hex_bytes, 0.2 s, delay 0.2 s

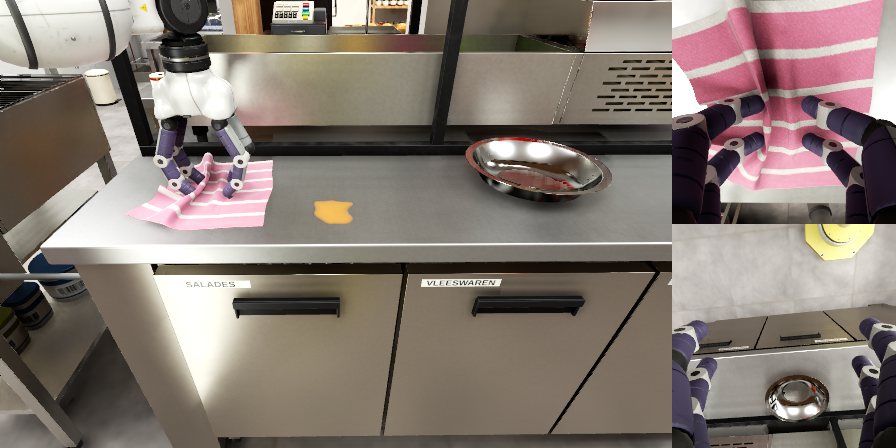R 473 44 314, 0 100 0, -100 0 7, 202, tips 29 -117 235, 29 116 235, -29 116 235, -29 -116 235. L -273 378 713, 0 100 1, 100 0 0, 49, tips 29 36 234, 29 -39 234, -29 -41 234, -29 40 234. Camera 1302, 0 57 82, 100 0 0

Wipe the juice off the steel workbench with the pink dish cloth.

7FF8018008008007FF000800800800800800800800800800800800800743A147FF8008007FFD208007DD7F580082A7F68008008008007E2808
